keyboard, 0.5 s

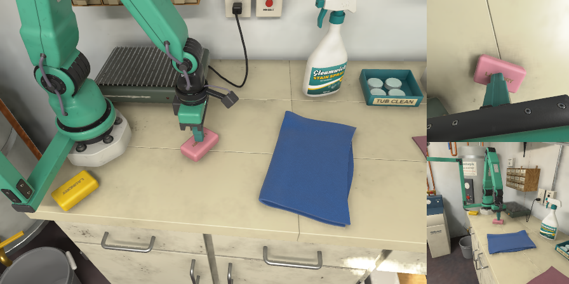R -73 546 521, 0 100 0, -13 0 -99, 0. Camera 1465, -5 74 67, 100 7 0

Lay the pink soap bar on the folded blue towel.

> r15 q5 z35
